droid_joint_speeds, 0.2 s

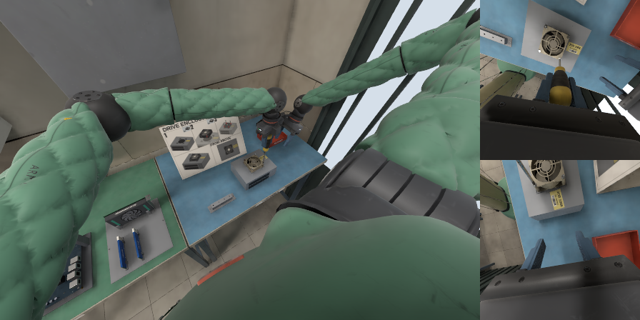R joints -4 108 -37 112 129 -42 -95, 485 -629 162, 5 42 -91, 100 -9 1, 60. L joints 89 -21 -99 86 89 -81 110, 459 -480 255, 0 -1 -100, 4 -100 1, 29. Torso joints 873. Base. Head -38 50. Camera 121 -60 767, 50 -39 -77, -62 -79 0

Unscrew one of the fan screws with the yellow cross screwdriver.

[-0.01, 0.00, 0.00, 0.00, -0.01, 0.01, 0.01, 0.46, -0.49, 0.06, 0.35, 0.03, -0.52, -0.49, 0.61, 1.00, 0.005, 0.000, 0.000, 0.00, 0.00, 0.00]
